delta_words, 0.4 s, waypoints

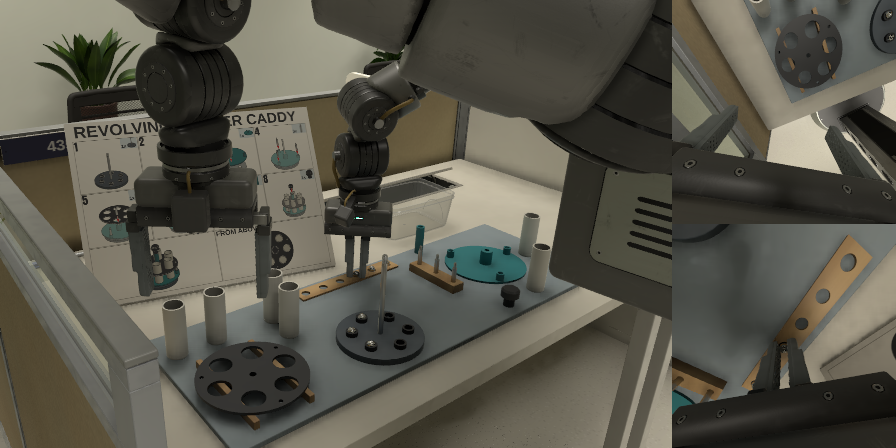R 48 493 953, 0 100 0, -100 0 9, 11. L -130 313 567, 0 100 0, 100 0 0, 110. Base. Camera 1268, 1 39 92, 100 -3 0

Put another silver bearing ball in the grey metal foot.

R right 4 up 150 near 16 ccw 3 close 3 L right 0 B500500500
